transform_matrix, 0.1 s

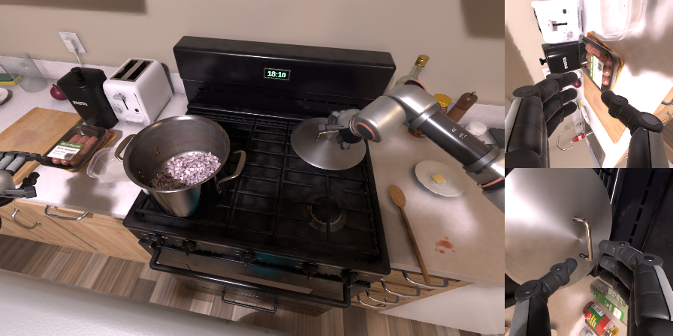R 714 -156 1060, 67 11 -73, 69 25 68, 29, tips 0 -25 145, 23 22 147, 0 22 147, -23 22 147. L 387 649 1087, 87 24 -44, -47 9 -88, 31, tips 0 25 145, 23 -23 146, 0 -23 146, -23 -23 146. Camera 124 14 1554, 61 11 -78, 18 -98 0
right matrix: -0.258 0.694 0.672 0.714 0.962 0.248 0.114 -0.156 -0.087 0.676 -0.732 1.060; gripper: 0.029; thumb: 0.000 -0.025 0.145; index: 0.023 0.022 0.147; middle: 0.000 0.022 0.147; ring: -0.023 0.022 0.147
left matrix: 0.171 -0.470 0.866 0.387 -0.967 0.090 0.239 0.649 -0.190 -0.878 -0.439 1.087; gripper: 0.031; thumb: 0.000 0.025 0.145; index: 0.023 -0.023 0.146; middle: 0.000 -0.023 0.146; ring: -0.023 -0.023 0.146

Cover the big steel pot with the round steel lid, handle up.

right matrix: -0.267 0.692 0.671 0.730 0.960 0.254 0.120 -0.152 -0.087 0.676 -0.732 1.043; gripper: 0.021; thumb: 0.000 -0.020 0.145; index: 0.023 0.018 0.147; middle: 0.000 0.018 0.147; ring: -0.023 0.018 0.147
left matrix: 0.162 -0.437 0.885 0.373 -0.945 0.189 0.267 0.646 -0.284 -0.879 -0.383 1.072; gripper: 0.032; thumb: 0.000 0.025 0.144; index: 0.023 -0.024 0.147; middle: 0.000 -0.024 0.147; ring: -0.023 -0.024 0.147
